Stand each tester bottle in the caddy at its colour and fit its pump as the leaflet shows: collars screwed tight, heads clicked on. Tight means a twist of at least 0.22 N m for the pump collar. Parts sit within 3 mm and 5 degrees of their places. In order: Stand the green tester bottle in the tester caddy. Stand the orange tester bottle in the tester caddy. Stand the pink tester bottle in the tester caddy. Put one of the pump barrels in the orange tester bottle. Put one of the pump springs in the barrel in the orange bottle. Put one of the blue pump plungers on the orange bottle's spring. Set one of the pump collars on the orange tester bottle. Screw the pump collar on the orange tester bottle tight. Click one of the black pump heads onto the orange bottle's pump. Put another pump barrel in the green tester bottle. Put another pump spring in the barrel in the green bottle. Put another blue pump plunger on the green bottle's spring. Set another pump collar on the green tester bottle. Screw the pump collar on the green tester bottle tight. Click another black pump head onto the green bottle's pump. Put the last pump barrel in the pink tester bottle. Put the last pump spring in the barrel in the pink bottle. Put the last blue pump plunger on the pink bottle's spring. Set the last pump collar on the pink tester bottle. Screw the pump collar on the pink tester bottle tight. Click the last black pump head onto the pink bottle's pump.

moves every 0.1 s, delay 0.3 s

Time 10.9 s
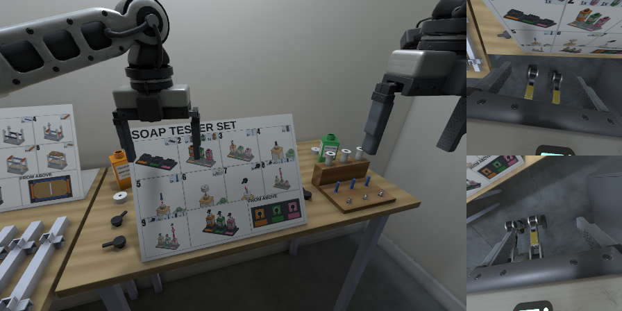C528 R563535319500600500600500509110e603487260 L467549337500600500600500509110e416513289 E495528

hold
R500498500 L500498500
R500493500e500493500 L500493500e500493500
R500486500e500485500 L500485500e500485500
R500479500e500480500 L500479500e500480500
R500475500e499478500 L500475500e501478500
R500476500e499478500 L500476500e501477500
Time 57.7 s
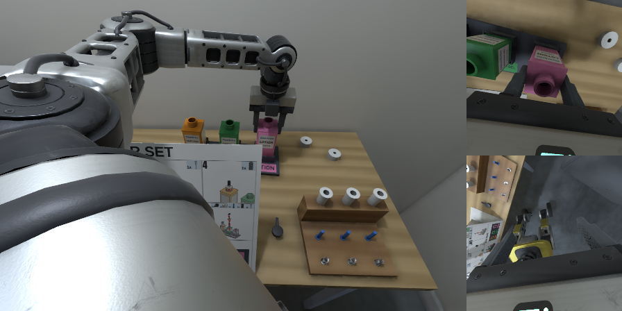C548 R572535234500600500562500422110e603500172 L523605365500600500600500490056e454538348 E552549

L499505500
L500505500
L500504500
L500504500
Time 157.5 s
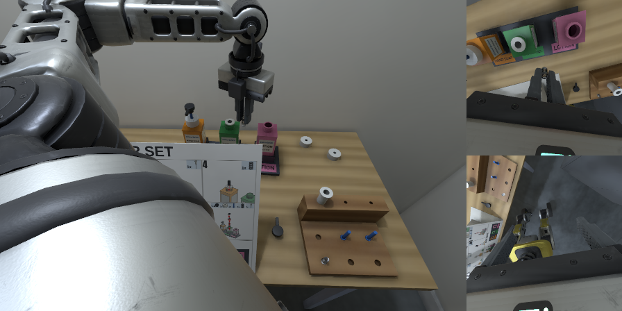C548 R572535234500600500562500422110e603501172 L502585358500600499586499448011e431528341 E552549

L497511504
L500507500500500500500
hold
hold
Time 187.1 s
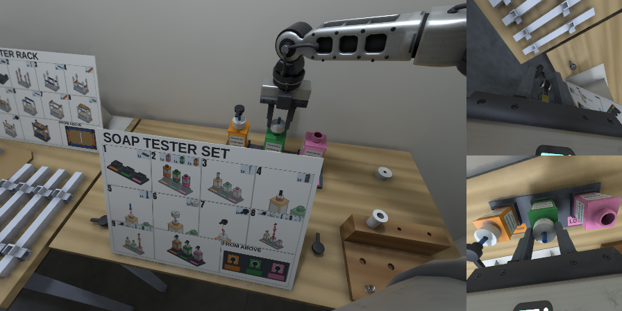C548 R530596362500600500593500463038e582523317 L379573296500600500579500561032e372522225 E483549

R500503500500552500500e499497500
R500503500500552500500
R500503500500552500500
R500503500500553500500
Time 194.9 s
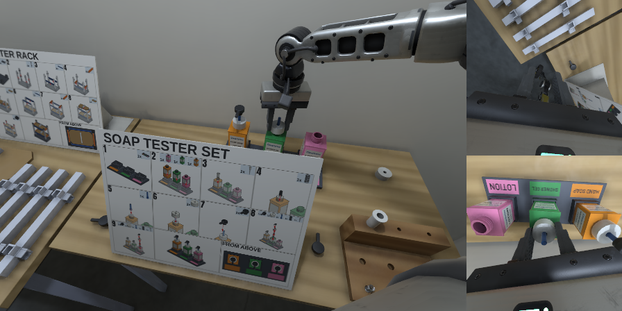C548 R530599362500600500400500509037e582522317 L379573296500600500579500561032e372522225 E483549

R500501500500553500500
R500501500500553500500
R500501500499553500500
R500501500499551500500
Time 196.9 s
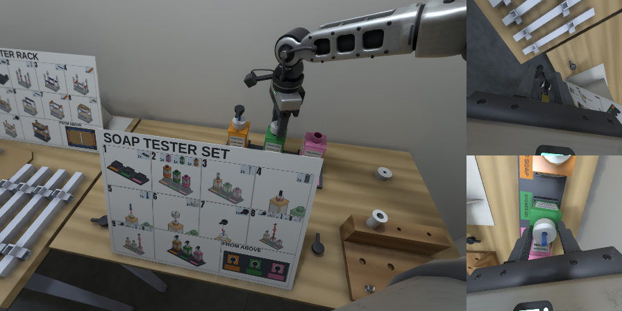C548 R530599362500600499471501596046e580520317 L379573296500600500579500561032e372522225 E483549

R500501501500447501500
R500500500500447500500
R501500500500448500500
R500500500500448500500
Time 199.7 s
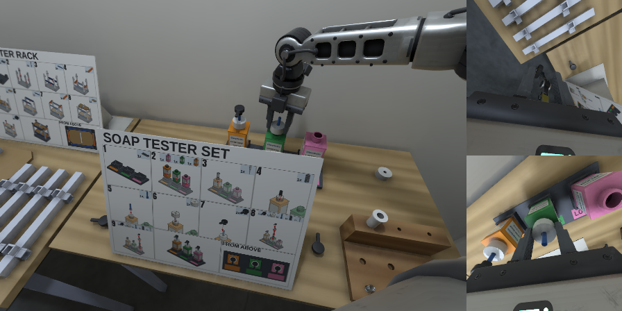C548 R530599362500600500577500436038e583524317 L379573296500600500579500561032e372522225 E483549

R500500500500553500500
R500500500500553500500
R500500500500553500500
R500500500500553500500e499496500
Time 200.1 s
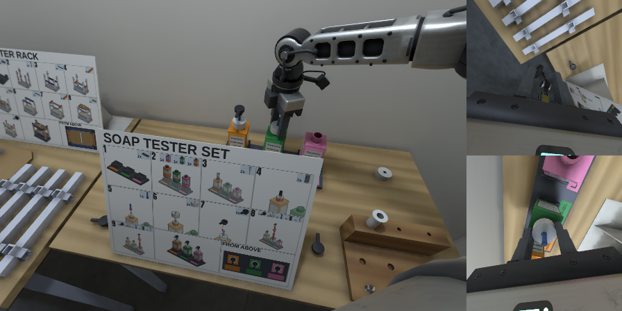C548 R530600362500600500507500400038e582524317 L379573296500600500579500561032e372522225 E483549

R500500500500553500500
R500501500500553500500
R500501500500553500500
R500501500500553500500e499497500
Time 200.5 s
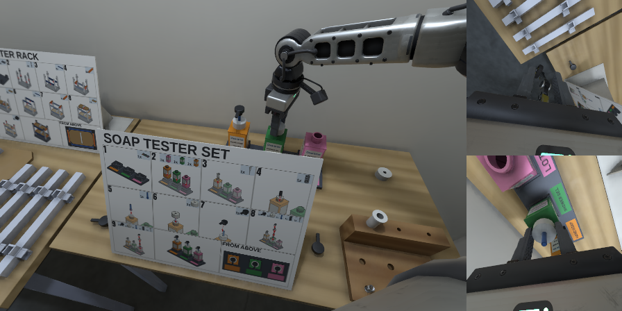C548 R530600362500600500433500426038e582523317 L379573296500600500579500561032e372522225 E483549

R500501500500553500500
R500501500500553500500
R500501500500554500500e499497500
R500501500500554500500
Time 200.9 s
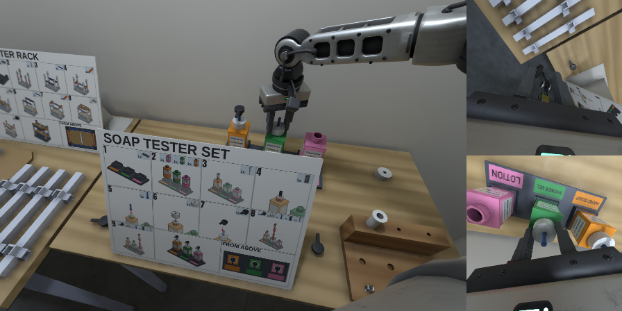C548 R530600362500600500400500498038e581522317 L379573296500600500579500561032e372522225 E483549

R500501500500553500500
R500501500500553500500e498494500
R500501500500553500500
R500501500500553500500
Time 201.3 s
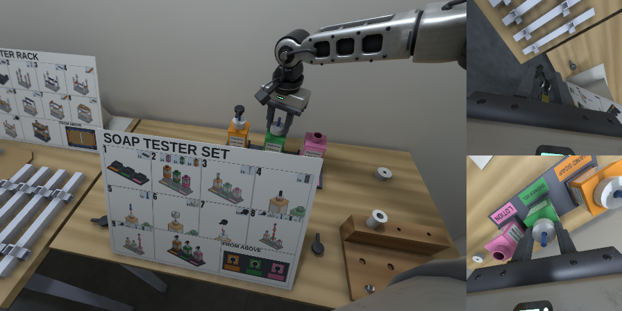C548 R530600362500600500430500571038e581521317 L379573296500600500579500561032e372522225 E483549

R500501500500551500500
R499501500500542500500
R499500500500530499500
R500500500500516500500
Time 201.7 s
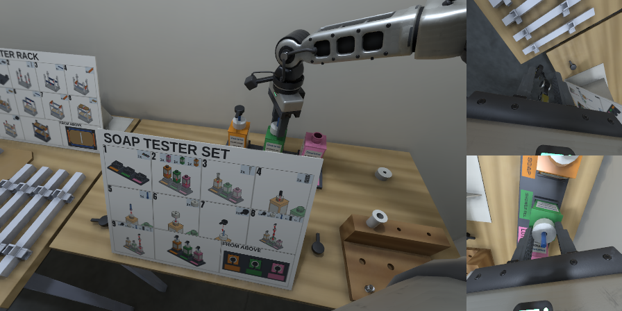C548 R530600362500600500502500600038e580519317 L379573296500600500579500561032e372522225 E483549

hold
R500500500500501500500
hold
hold
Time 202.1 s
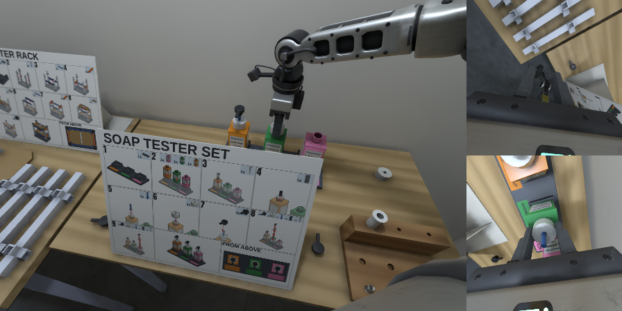C548 R530600362500600500530500595038e580519317 L379573296500600500579500561032e372522225 E483549

R500500500500500500514
R500500500500500500508
hold
hold
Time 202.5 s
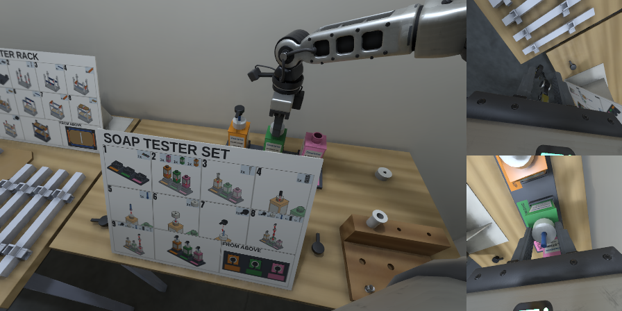C548 R530600362500600500531500595046e580519317 L379573296500600500579500561032e372522225 E483549

R500500500500498500500
R500500500500487500500
R500501500500473500500
R500500500500461500500
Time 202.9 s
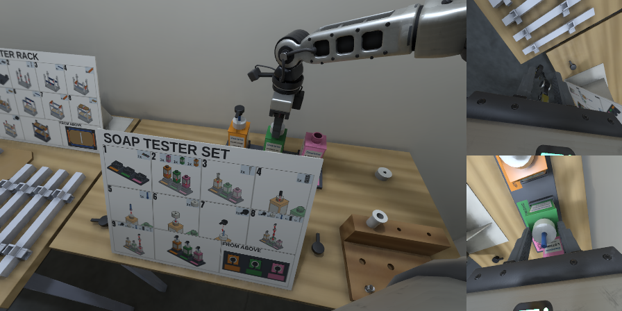C548 R530600362500600500529500596046e580519317 L379573296500600500579500561032e372522225 E483549

R500500500500453500500
R500500500500449500500e500500500
R500500500500448500500
R500500500500448500500
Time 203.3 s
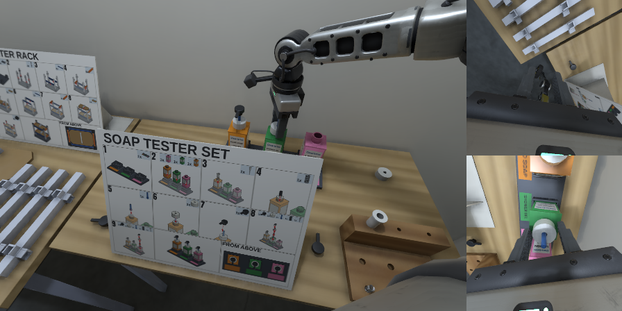C548 R530600362500600500484500599046e580520317 L379573296500600500579500561032e372522225 E483549

R500501500500448500500
R500500500500448500500
R500499500500448500500
R500500500500448500500
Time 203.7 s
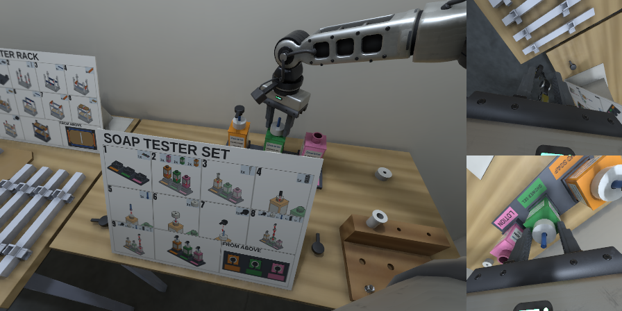C548 R530600362500600500413500550046e581521317 L379573296500600500579500561032e372522225 E483549

R500500500500448500500e500500500
R500500500499448500500
R500500500499448500500
R500500500500449500500
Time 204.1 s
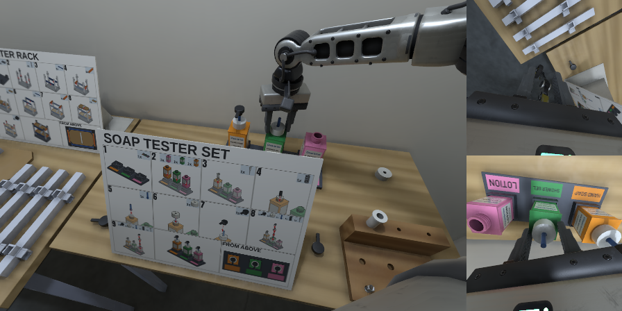C548 R530600362500600500404500473046e581522317 L379573296500600500579500561032e372522225 E483549

R500500500500449501500
R500500500500448501500
R500500500500448500500e501499499
R500500500500448500500
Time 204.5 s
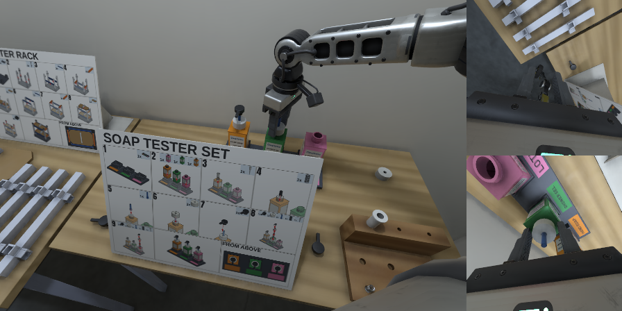C548 R530600362500600500451500413046e582524317 L379573296500600500579500561032e372522225 E483549

R500500500500448500500
R500501500500448500500
R500500500500448500500
R500500500500448500500e500500500
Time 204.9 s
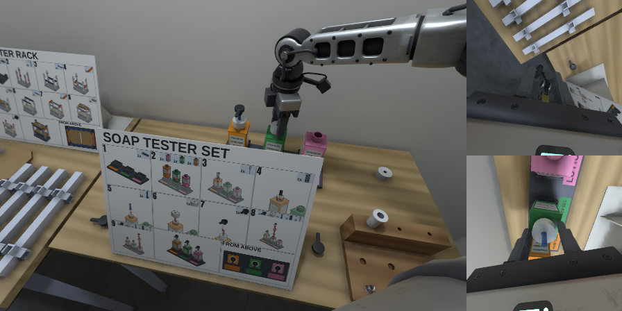C548 R530600362500600500529500404046e582524317 L379573296500600500579500561032e372522225 E483549

R500500500500450500500
R500500500500459500500
R501500500500471500500
R500500500500485500500
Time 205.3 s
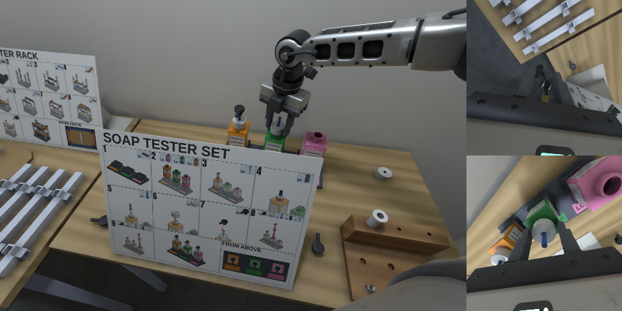C548 R529600362500600500588500452046e582525317 L379573296500600500579500561032e372522225 E483549

hold
hold
R500500500500500500486
hold
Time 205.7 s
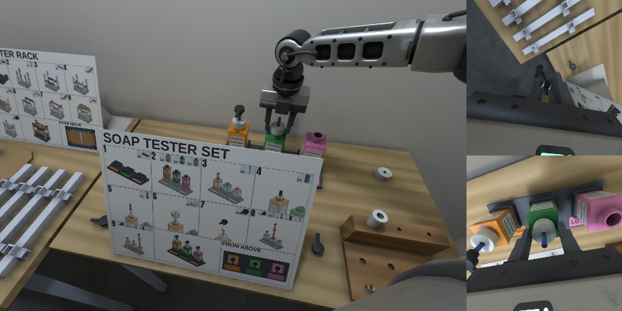C548 R530600362500600500598500478046e583525317 L379573296500600500579500561032e372522225 E483549

hold
hold
R500500500500502500500
R500500500500513500492
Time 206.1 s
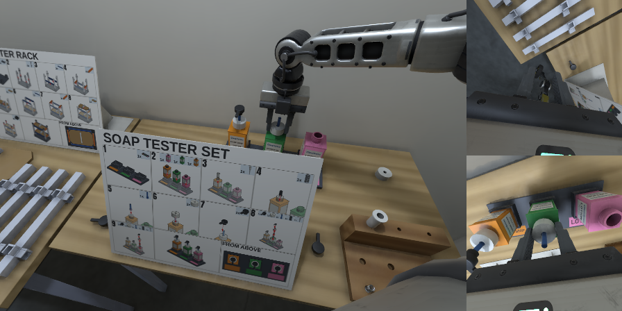C548 R530600362500600500598500478038e583525317 L379573296500600500579500561032e372522225 E483549

R500500500500526500500
R500500500500539500500e498497501
R500500500500547500500
R500500500500550500500
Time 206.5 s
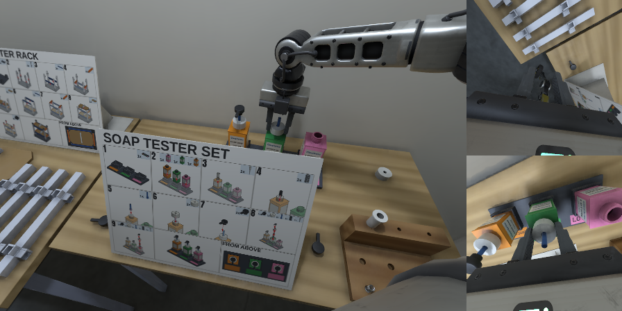C548 R530600362500600500591500459038e583525317 L379573296500600500579500561032e372522225 E483549

R500500500500551500500
R500500500500552500500e499496500
R500500500500552500500
R500500500500551500500
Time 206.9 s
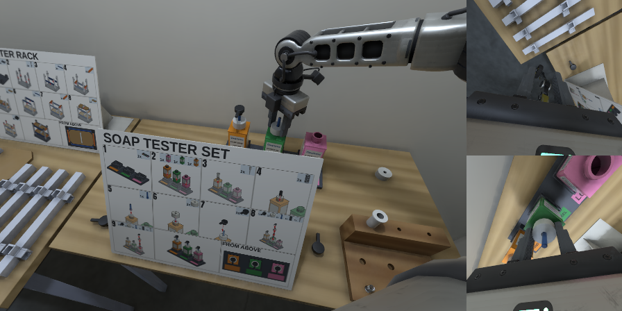C548 R530600362500600500539500408038e582525317 L379573296500600500579500561032e372522225 E483549

R500500500500551500500
R500500500500552500500
R500500500500552500500e499496500
R500500500500551500500
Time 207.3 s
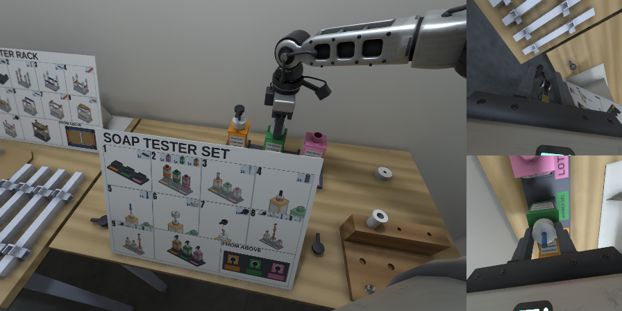C548 R530600362500600500472500404038e582524317 L379573296500600500579500561032e372522225 E483549

R500500500500551500500
R500500500500551500500
R500500499500551500500e499496500
R500500499500552500500
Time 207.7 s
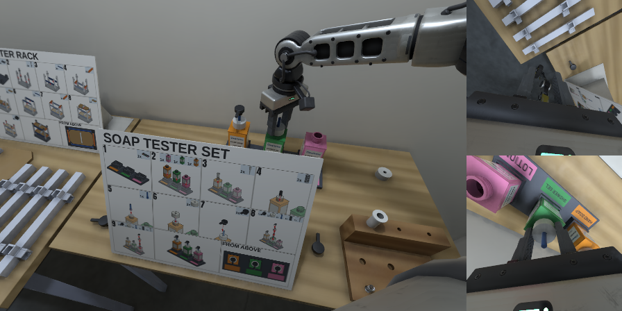C548 R530600362500600500408500461038e581523317 L379573296500600500579500561032e372522225 E483549

R500500500500551500500
R500500500499545500500
R500500500499538500500
R500500499500529500500
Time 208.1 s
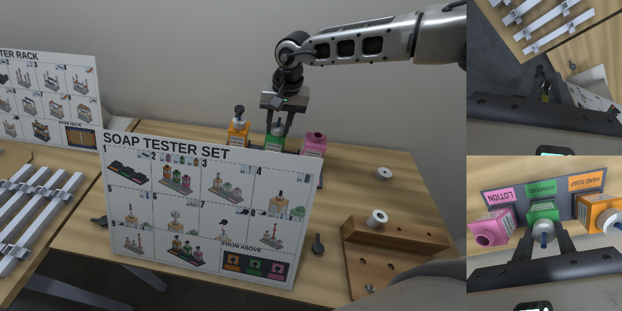C548 R530600362500600500407500537038e581522317 L379573296500600500579500561032e372522225 E483549

R500499499500522500500
R500499500500519500500e499496500
R500500500500519500500
R500500500500519500500
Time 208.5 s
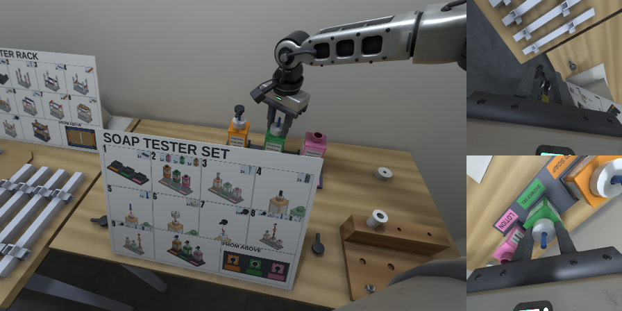C548 R530601362500600500431500573038e581521317 L379573296500600500579500561032e372522225 E483549

R500500500500518500500
R500499500500518500500
R500500500500519500500
R500500500500519500500
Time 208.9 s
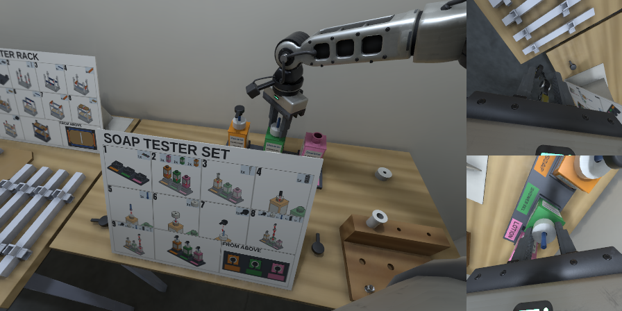C548 R530601362500600500458500591038e581521317 L379573296500600500579500561032e372522225 E483549

R500500500500518500504
R500500500500514500500
R500500500500497500500
R500500500500492500500
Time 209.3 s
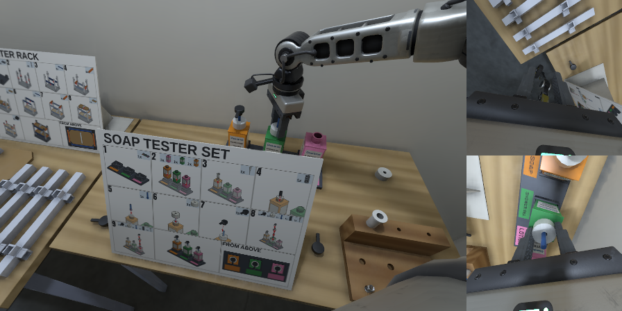C548 R530601362500600500484500599037e581521317 L379573296500600500579500561032e372522225 E483549

hold
hold
hold
R500500500500499500523
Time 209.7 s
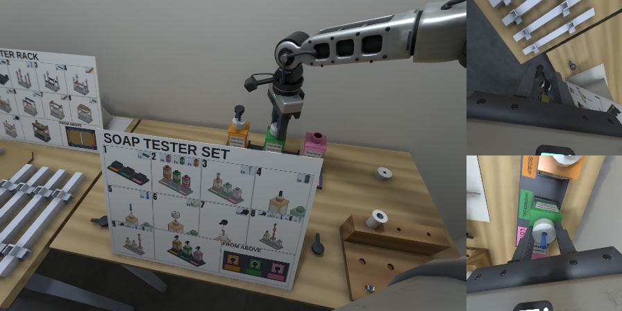C548 R530601362500600500481500598037e581521317 L379573296500600500579500561032e372522225 E483549

hold
hold
hold
hold
hold
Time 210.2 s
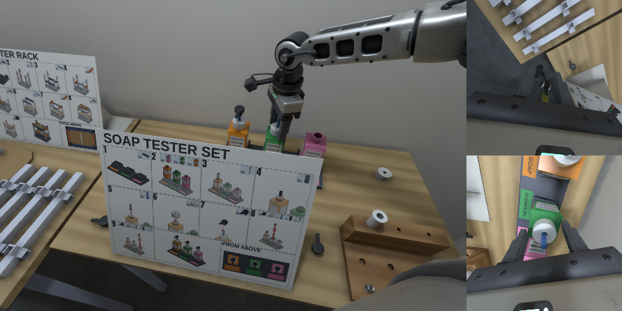C548 R530601362500600500480500598060e581521317 L379573296500600500579500561032e372522225 E483549

R500488500 L507507502500498499516
R500475500 L514516504500496499500
R500464498 L521525505501495499500
R499459494 L527531506501493498500
R496461482500496500500 L531535507501492497500
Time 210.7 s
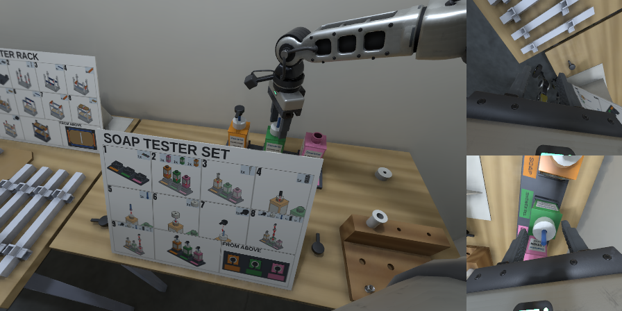C548 R530595362500600500480500598060e582519316 L382577297501600499577500564048e372523226 E483549

R494468471500493500500 L532536509501492497500
R494476467499494500500 L532536509501492498500
R495483469499495500500e510489491 L532536509502492498500
R496489477499496500500 L530537509502491497500
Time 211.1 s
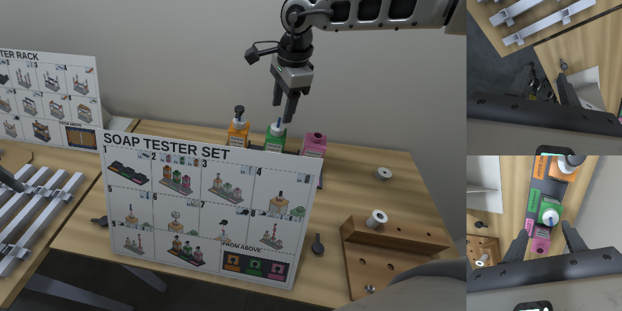C548 R528579354500600501475499597060e586512313 L395592300504600501569496572048e373527231 E483549

R497493485499497500500 L529537508502491497500e507512520
R498497492 L527537508501492498500e507511519
L524536507501493498500
L519532505502494498500
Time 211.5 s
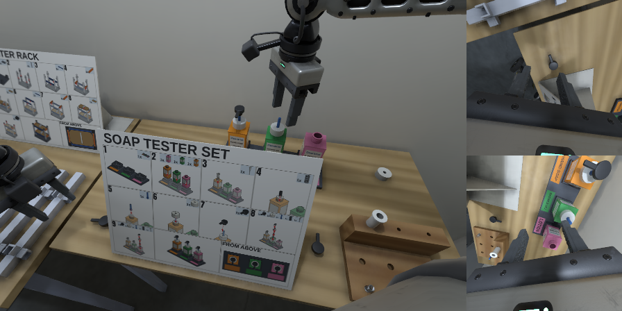C548 R527573344500600500469500595060e590508310 L408608304508600504559492581048e375533239 E483549

L513526503502496499500
L506519501501498499500
L502513501
L500506501500500500500
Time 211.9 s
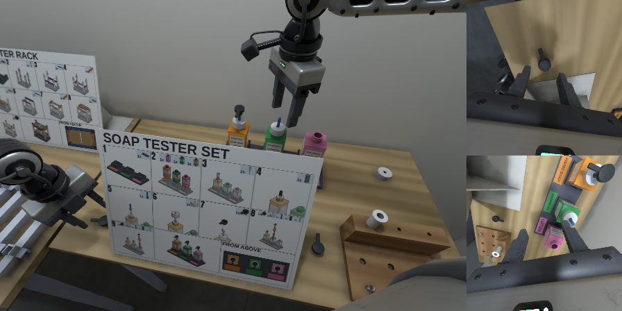C548 R526573343500600500469500595060e590508310 L417622307509599506551490585048e378538246 E483549

L500501500
hold
hold
L499500500
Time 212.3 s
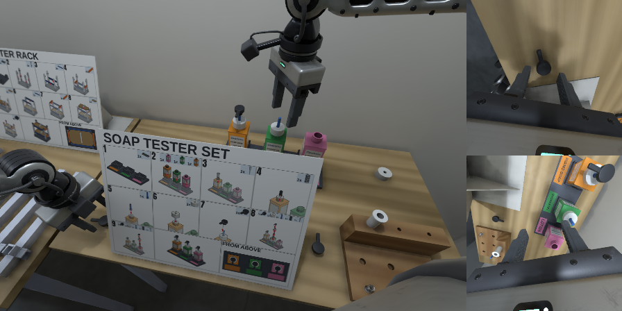C548 R526573343500600500469500595060e590508310 L417626307510599506551489586048e379540247 E483549

L499502501
L499504501500499500500
L500505500
L499504500500499500500
L499504501
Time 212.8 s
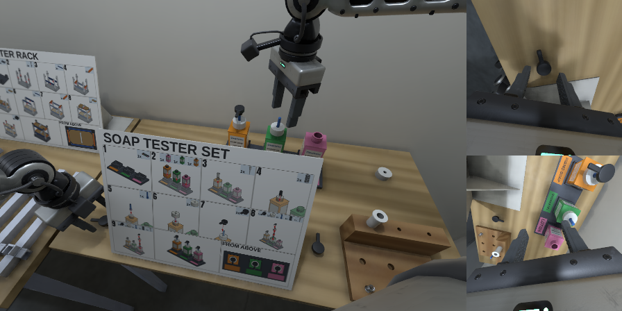C548 R526573343500600500469500595060e590508310 L417626307510599507550489586048e379541247 E483549

L500505501
L500505500
L499505500
L500505500
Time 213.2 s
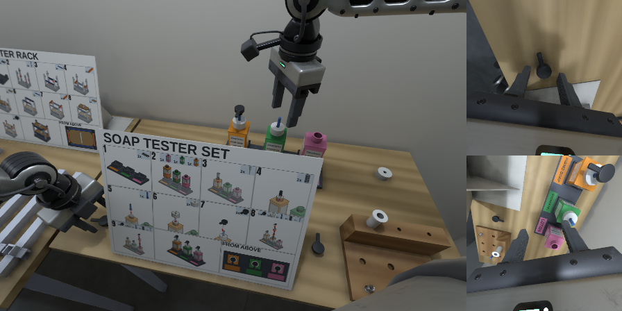C548 R526573343500600500469500595060e590508310 L417628307510599507549489586048e379541247 E483549

L500505500
L500504500
hold
hold
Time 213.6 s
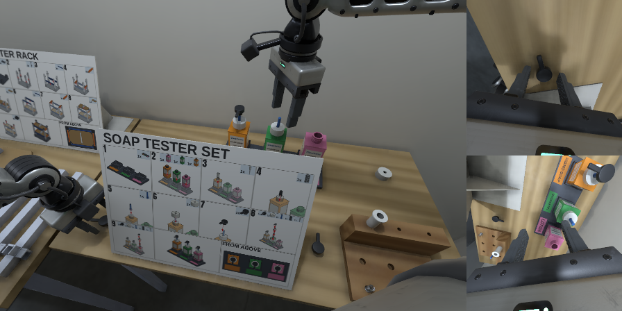C548 R526573343500600500469500595060e590508310 L417630307510599507549489586048e380543248 E483549

L500500500500499500460
L500500500500499500460
L500500500500500500460
L500500500500500500490
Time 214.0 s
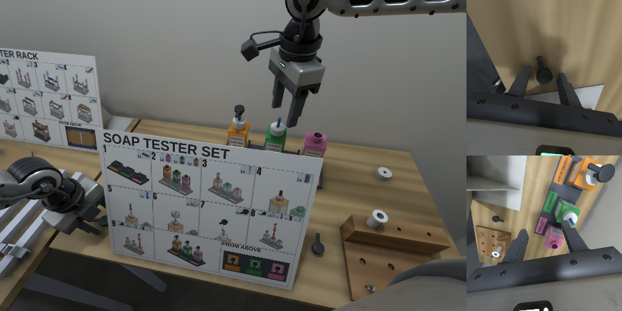C548 R526573343500600500469500595060e590508310 L417631307510599507549489586048e380543248 E483549

L500500500500500500490
L500500500500500500490
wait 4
L500489500500497500500
L500477500500491500500
R500500500 L499463501500478500500
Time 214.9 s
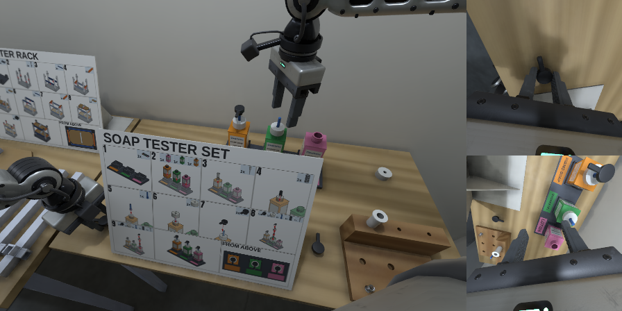C548 R526573343500600500469500595060e590508310 L417631307510599507549489587026e380543248 E483549

L498454501500466500500
L498449502500460500500e494477492
L499448502500459499500
L498448503500458499500
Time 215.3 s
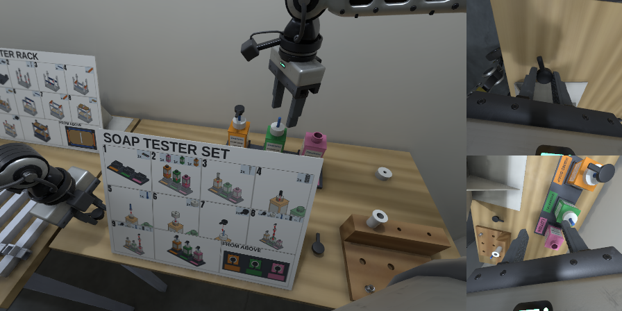C548 R526573343500600500469500595060e590508310 L416616308507599510519489598026e377537244 E483549

L496448503499458500500
L494448504499458500500
L494449505500459500500
L492451506500460500500
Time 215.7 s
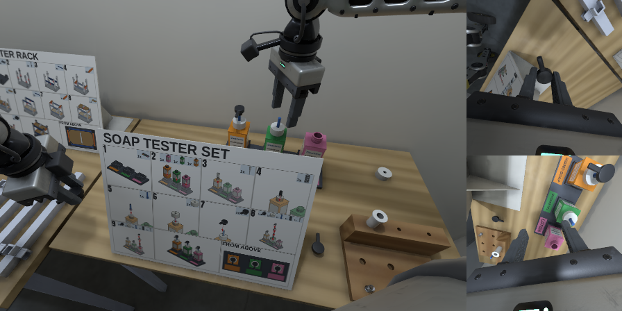C548 R526573343500600500469500595060e590508310 L415593309500599512457489590027e376528242 E483549

L489455508499462500500e505478507
L487465512499467500500
L484478516500471500500
L479497520500471500500
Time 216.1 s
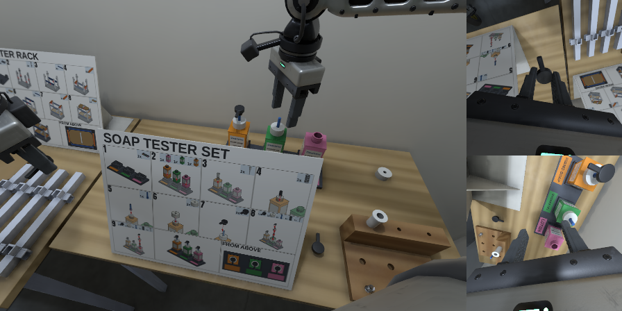C548 R526573343500600500469500595060e590508310 L411571311494599510413490549026e377519244 E483549

L477512523500469500500
L482524517500470501500
L490528509501474501500
L496523503501481500500
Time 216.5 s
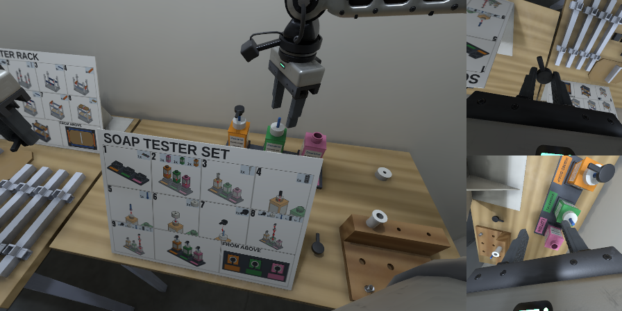C548 R526573343500600500469500595060e590508310 L403568320491599505401490505026e380518250 E483549

L499515501500488500500
L500508500500494500500
hold
hold
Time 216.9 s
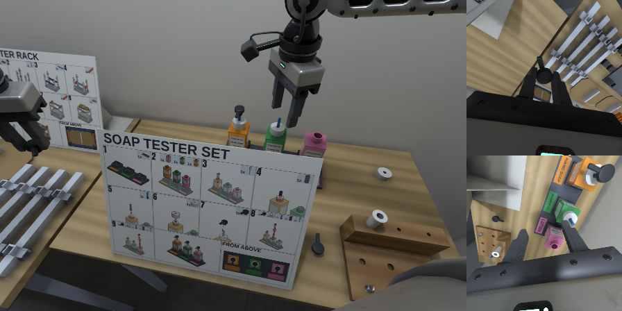C548 R526573343500600500469500595060e590508310 L400577322489599502403490476026e381521253 E483549

hold
B500500498
B500500491
B500500481
L500500500 B500500472
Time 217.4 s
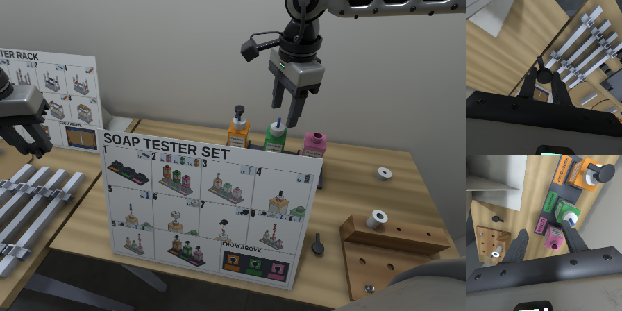C548 R526573343500600500469500595060e590508310 L400578322489599502404490473026e381522253 E483549

R501500500 L501500501 B500500463
R501500500 B500500454
B500500446
R501500500 B500500439
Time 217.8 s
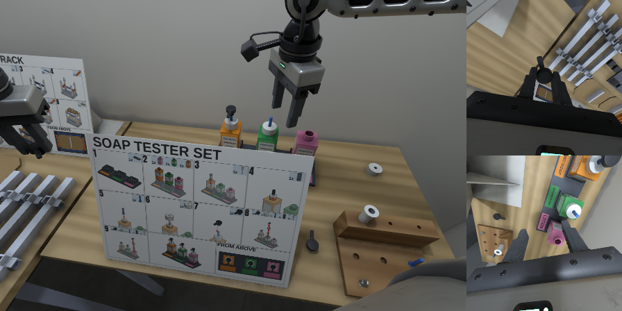C548 R526573343500600500469500595060e590508310 L400578322489599502404490473026e381522253 E483549

B500500434
L501500501 B500500429
B500500425
R501500500 B500500423
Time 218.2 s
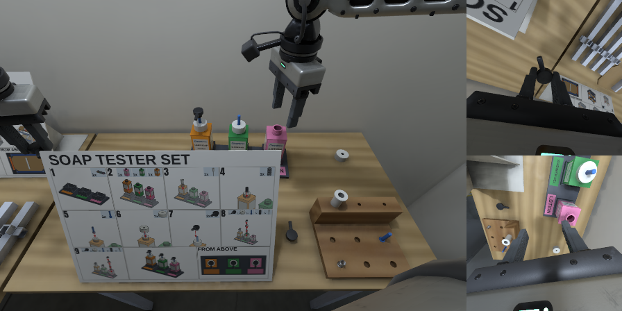C548 R527573343500600500469500595060e592508307 L400578322489599502404490473026e383522256 E483549

B500500421
B500500421
B500500422
L500500500501501500500 B500500425
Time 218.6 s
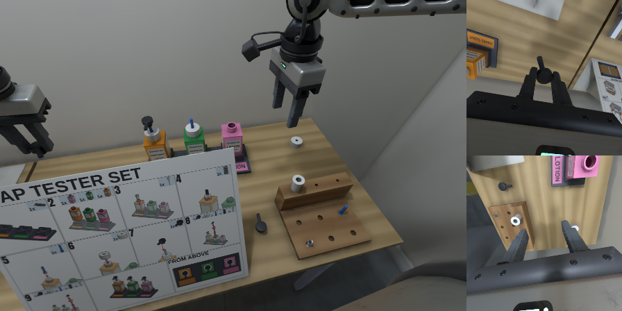C548 R527573343500600500469500595060e593508307 L400578322489599502404490473026e383522257 E483549

B500500428
L500500499500500500500 B500500433
B500500439
R499500500 L499500500 B500500446
